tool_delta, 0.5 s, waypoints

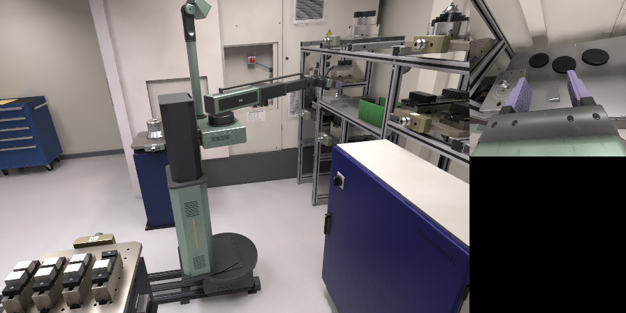R 703 370 2023, 96 20 19, 20 0 -98, 63. Base. Camera 836, -2 40 92, 100 6 0

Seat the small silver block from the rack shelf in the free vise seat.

R381500524 B500500500
